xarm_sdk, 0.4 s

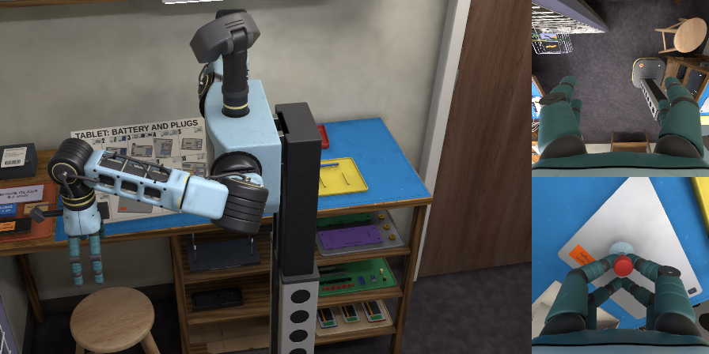R -22 -460 894, 0 0 -100, -80 60 0, 5, tips 19 -8 129, 19 13 130, -19 7 127, -19 -3 127. L 387 409 1341, 0 0 -100, 0 -100 0, 112, tips 19 66 131, 19 -66 131, -19 -66 131, -19 66 131. Base. Camera 207 1409 2227, -13 -80 -59, -99 16 1
right.set_servo_cartesian([-22.1, -460.1, 894.3, 179.9, -0.2, -126.9])
right.set_gripper_position(39)
right.move_thumb(18.6, -7.9, 129.1)
right.move_index(18.6, 13.3, 129.9)
right.move_middle(-18.6, 6.7, 127.4)
right.move_ring(-18.6, -3.1, 127.1)
left.set_servo_cartesian([386.7, 408.7, 1340.9, 180.0, 0.1, 0.0])
left.set_gripper_position(850)
left.move_thumb(18.6, 66.1, 131.1)
left.move_index(18.6, -66.1, 131.0)
left.move_middle(-18.6, -66.1, 131.0)
left.move_ring(-18.6, 66.1, 131.0)
base.move(0.0, 0.0, 0.0)

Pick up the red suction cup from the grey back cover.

right.set_servo_cartesian([-18.1, -447.3, 894.0, 179.9, -0.2, -144.3])
right.set_gripper_position(0)
right.move_thumb(18.6, 13.6, 116.5)
right.move_index(18.6, -21.6, 106.9)
right.move_middle(-18.6, -19.3, 109.4)
right.move_ring(-18.6, 22.5, 108.2)
base.move(0.1, -0.2, 0.0)
